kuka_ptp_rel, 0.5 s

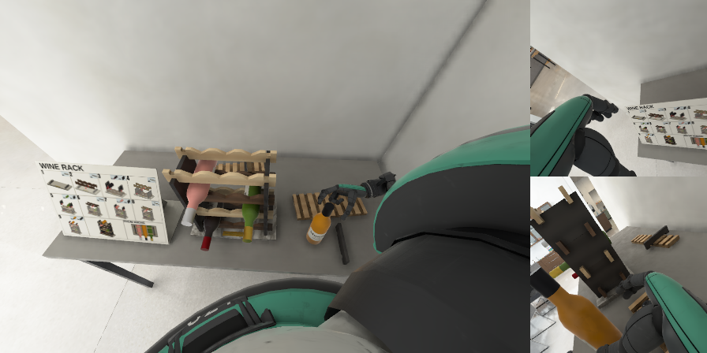R joints 12 38 14 26 98 -105 -56, 272 -409 121, -33 87 -37, 93 36 1, 80, tips 15 -1 125, 24 94 125, 6 94 125, -10 40 66, -21 39 60. L joints 69 47 -14 96 53 -115 15, 484 355 626, 0 0 -100, -100 0 0, 96, tips 15 12 123, 21 -106 124, 4 -106 125, -13 -107 122, -28 -104 102. Torso joints 425. Base. Head -27 50. Camera 71 -35 719, 57 -29 -77, -45 -89 0

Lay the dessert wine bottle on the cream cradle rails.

R: PTP_REL {A1 -11.97, A2 -4.46, A3 4.17, A4 16.35, A5 2.57, A6 4.42, A7 6.08}
R: GRIP(79.4)
L: PTP_REL {A1 0.03, A2 -0.03, A3 -0.05, A4 -0.08, A5 -0.04, A6 0.04, A7 -0.03}
